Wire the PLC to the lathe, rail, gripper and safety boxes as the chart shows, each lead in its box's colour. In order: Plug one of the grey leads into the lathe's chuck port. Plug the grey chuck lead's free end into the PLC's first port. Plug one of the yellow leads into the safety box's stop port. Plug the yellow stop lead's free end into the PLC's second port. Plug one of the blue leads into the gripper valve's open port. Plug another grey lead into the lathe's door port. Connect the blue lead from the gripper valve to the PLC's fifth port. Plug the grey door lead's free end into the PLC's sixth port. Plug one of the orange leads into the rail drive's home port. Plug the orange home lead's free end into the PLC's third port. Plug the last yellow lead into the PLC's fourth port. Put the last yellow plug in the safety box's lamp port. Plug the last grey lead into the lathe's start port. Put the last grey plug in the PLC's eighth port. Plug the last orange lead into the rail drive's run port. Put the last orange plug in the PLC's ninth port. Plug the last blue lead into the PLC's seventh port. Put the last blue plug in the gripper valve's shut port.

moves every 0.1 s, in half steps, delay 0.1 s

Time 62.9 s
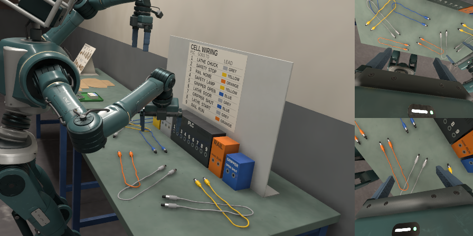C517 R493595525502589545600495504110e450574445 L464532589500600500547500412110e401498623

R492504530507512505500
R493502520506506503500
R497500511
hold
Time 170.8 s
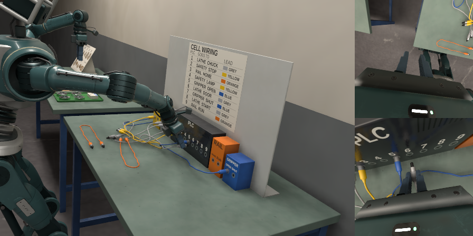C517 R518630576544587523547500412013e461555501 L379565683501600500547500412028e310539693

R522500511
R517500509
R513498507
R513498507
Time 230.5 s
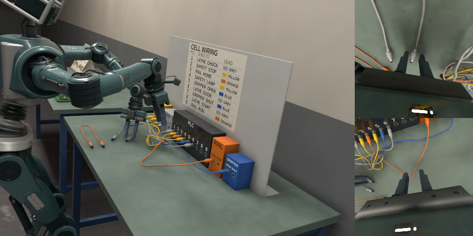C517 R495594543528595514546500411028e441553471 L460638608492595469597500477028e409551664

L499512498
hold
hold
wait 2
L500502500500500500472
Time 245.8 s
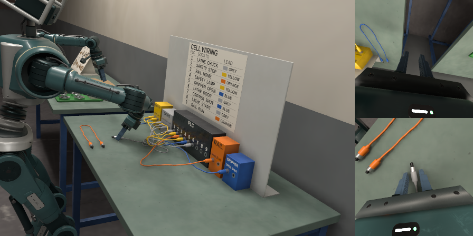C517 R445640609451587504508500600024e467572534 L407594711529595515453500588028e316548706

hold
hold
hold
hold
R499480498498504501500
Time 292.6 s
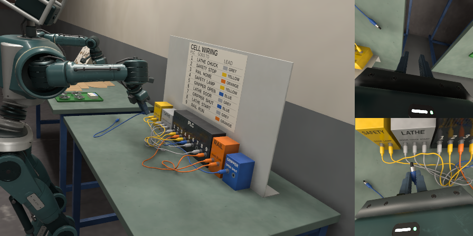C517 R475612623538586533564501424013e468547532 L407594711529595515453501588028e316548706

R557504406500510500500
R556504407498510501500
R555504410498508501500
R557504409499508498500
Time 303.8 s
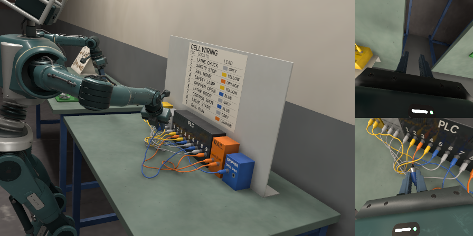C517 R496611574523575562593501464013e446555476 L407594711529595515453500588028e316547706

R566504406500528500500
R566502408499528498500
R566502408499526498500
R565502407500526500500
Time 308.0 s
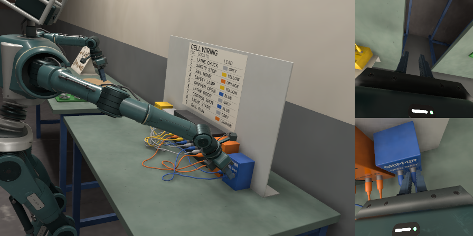C517 R561629516559575530546500411013e457564491 L407594711529595515453500588028e316547706

hold
R499498498
hold
R496484497
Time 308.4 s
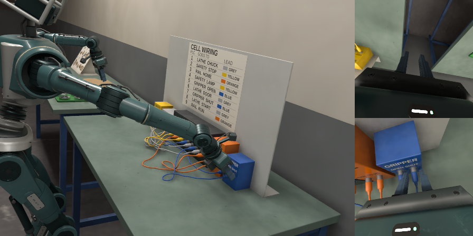C517 R560629516559575530545500411028e457564491 L406594711529595515453500588028e316547706

R490456494
R479432487
R465422483502500499500
R456422479
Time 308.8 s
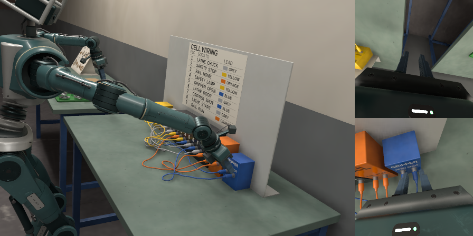C517 R558620515559575530545500411028e454559485 L407594711529595515453500588028e316547706

R449424474
R445426471502500499500
R441428469
R440432470
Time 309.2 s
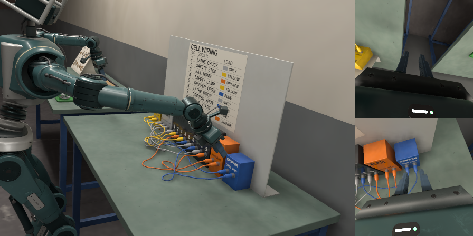C517 R547603509560574531545500411028e442555472 L407594711529595515453500588028e316547706

R442436470500498500500
R450446473501498497500
R461458480
R477474488
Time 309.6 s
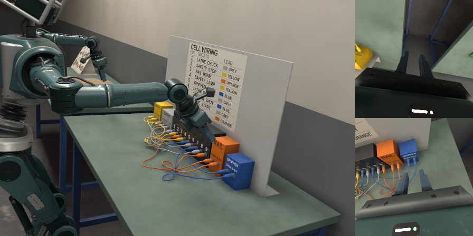C517 R535589503561573531546500411028e429557463 L406594711529595515453500588028e316547706

R491490496
hold
hold
hold
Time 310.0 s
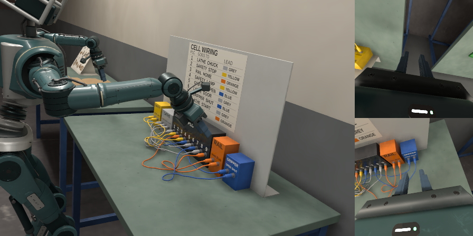C517 R532585501561573531546500411028e427558462 L407594711529595515453500588028e316547706

hold
hold
hold
hold
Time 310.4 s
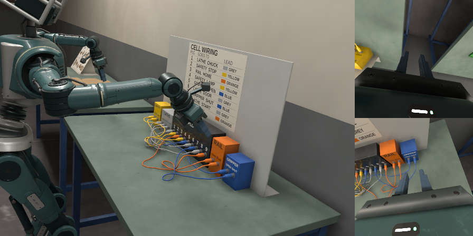C517 R532585501561573531546500411028e427558462 L407594711529595515453500588028e316547706

hold
hold
hold
hold
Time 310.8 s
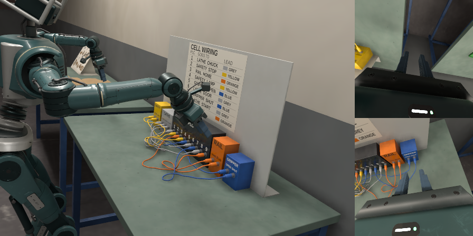C517 R532585501561573531546500411028e427558462 L407594711529595515453500588028e316547706

done
